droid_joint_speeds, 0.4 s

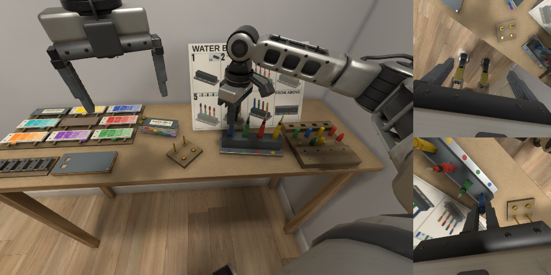R joints 77 55 -72 101 84 -98 -167, 451 -271 121, 0 0 -100, -51 86 0, 14. L joints 109 10 -80 84 108 -105 79, 403 -15 292, 0 0 -100, 0 -100 0, 110. Torso joints 371. Camera 114 -33 447, 65 -29 -71, -41 -91 0

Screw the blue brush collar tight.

[-0.04, -0.01, 0.05, 0.00, -0.02, -0.02, 0.98, 0.91, 0.00, 0.00, 0.00, 0.00, 0.00, 0.00, 0.00, 0.00, 0.000]
